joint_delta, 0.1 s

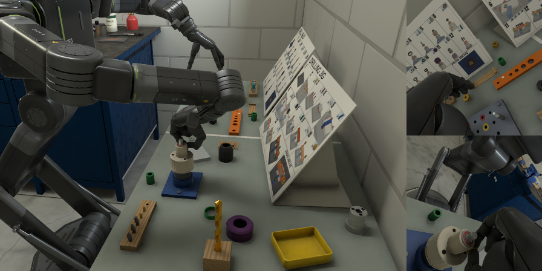R joints 79 39 -91 65 125 -99 -129, 446 -226 906, -3 19 -98, -88 46 12, 0, tips 17 36 106, 19 53 108, 7 44 65, -10 42 57, -22 42 52. L joints 73 70 -78 127 50 -70 62, 430 271 971, 0 0 -100, -100 0 0, 96, tips 15 12 123, 21 -106 124, 4 -106 125, -13 -107 122, -28 -104 102. Torso joints 326. Base. Camera 589 -980 1334, -12 88 -46, 99 13 -1

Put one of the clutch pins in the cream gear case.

Rt501504498i501496498m500500500r500500500l500500500
